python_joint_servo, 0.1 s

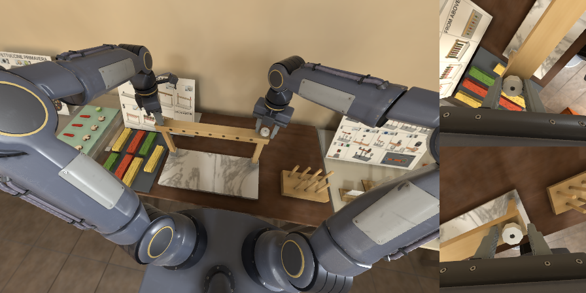R joints -1 26 34 94 -31 78 -117, 431 -93 279, 0 0 -100, -34 -94 0, 47. L joints -16 12 -22 94 -17 73 118, 431 305 283, 1 2 -100, -88 -48 -1, 33. Torso joints 529. Base. Camera 43 12 731, 55 9 -83, 16 -99 0
right.servo_j([-0.013, 0.450, 0.589, 1.639, -0.549, 1.365, -2.035])
right.gripper.move(0.047)
left.servo_j([-0.282, 0.215, -0.386, 1.644, -0.302, 1.268, 2.063])
left.gripper.move(0.033)
torso.move(0.529)
base.move(0.000, 0.000, 0.000)

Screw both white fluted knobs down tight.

right.servo_j([0.009, 0.456, 0.617, 1.638, -0.561, 1.372, -2.193])
right.gripper.move(0.018)
left.servo_j([-0.253, 0.215, -0.352, 1.644, -0.310, 1.268, 1.795])
left.gripper.move(0.016)
